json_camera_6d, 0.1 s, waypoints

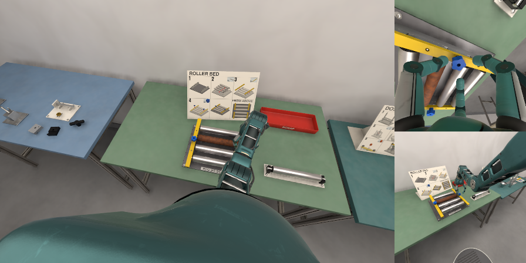R 243 72 868, -6 71 70, -27 66 -70, 54, tips 0 -35 152, 31 18 153, -31 18 153. Base. Camera 861, 0 -56 -83
{"arm": {"position": [0.243, 0.072, 0.868], "rotation": [0.961, 0.229, -0.155, -0.271, 0.662, -0.699], "gripper": 0.054, "thumb": [0.000, -0.035, 0.152], "index": [0.031, 0.018, 0.153], "middle": [-0.031, 0.018, 0.153]}, "base": [0.000, 0.000, 0.000]}

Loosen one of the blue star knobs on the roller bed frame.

{"arm": {"position": [0.242, 0.081, 0.881], "rotation": [0.961, 0.227, -0.156, -0.271, 0.668, -0.693], "gripper": 0.026, "thumb": [0.000, -0.019, 0.152], "index": [0.017, 0.010, 0.153], "middle": [-0.017, 0.010, 0.153]}, "base": [0.000, 0.000, -0.001]}
